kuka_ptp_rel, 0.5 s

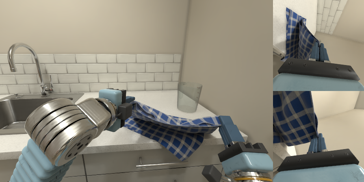R joints -36 39 45 104 -14 -52 70, 253 365 1021, 15 85 51, -9 -50 86, 5. L joints -7 -72 19 109 -73 88 -59, -12 450 1058, 46 87 -16, 7 14 99, 7. Torso joints 251. Camera -21 95 1201, 9 95 -29, 100 -9 0

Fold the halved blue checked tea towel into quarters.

R: PTP_REL {A1 -2.80, A2 -3.72, A3 1.64, A4 -9.69, A5 4.82, A6 6.13, A7 -2.21}
R: GRIP(0.1)
L: PTP_REL {A1 2.79, A2 7.76, A3 1.49, A4 -13.60, A5 -4.46, A6 -4.71, A7 -4.34}
L: GRIP(6.8)
